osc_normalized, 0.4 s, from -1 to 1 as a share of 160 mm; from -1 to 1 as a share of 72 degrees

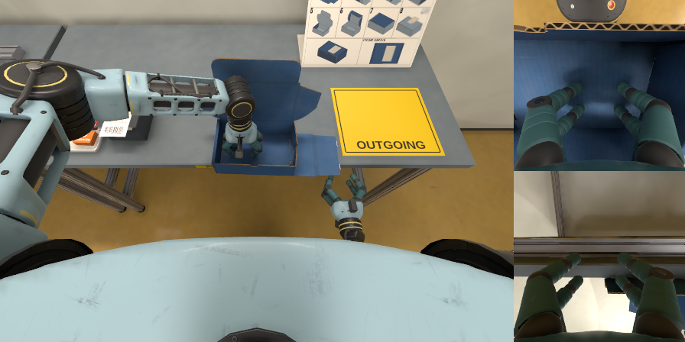R 358 -263 788, 98 -4 -18, 4 100 0, 49, tips 19 -33 131, 19 33 131, -19 33 131, -19 -33 131. L 443 41 837, 0 0 -100, 3 100 0, 45, tips 18 31 131, 19 -30 131, -19 -30 131, -19 30 131. Base. Head 0 66. Camera 109 -1 1419, 41 0 -91, 0 -100 0

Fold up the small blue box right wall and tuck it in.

[0.009, -0.004, -0.008, 0.000, 0.000, 0.000, 0.12, 0.000, 0.000, 0.000, 0.000, 0.000, 0.000, 0.000, 0.000, 0.000, 0.000, 0.000, 0.000, 0.000, 0.000, 0.000, 0.000, 0.000, 0.000, 0.10, 0.009, -0.005, 0.006, 0.000, 0.000, 0.000, 0.000, 0.009, 0.005, 0.000, 0.000, 0.000, 0.000, 0.000, 0.000, 0.000, 0.000]
